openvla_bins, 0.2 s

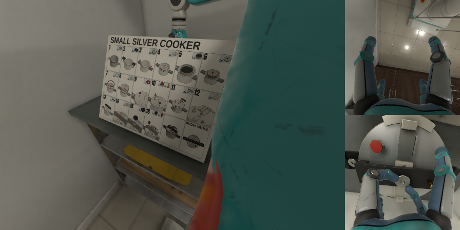R 24 -241 539, 0 79 61, -46 -55 70, 23, tips 0 -19 111, 83 0 118, 0 17 111, -83 0 119. L -344 255 -94, 0 79 61, 87 -31 40, 126, tips 0 73 123, 73 0 123, 0 -73 123, -73 0 123. Base. Head -60 38. Camera 292, 0 -79 -62

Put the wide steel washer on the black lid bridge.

128 129 128 128 128 128 16 128 128 128 128 128 128 128 128 128 128 128 128 128 128 128 128 128 128 255 128 128 128 128 128 128 128 128 128 128 128 128 128 128 128 128 128
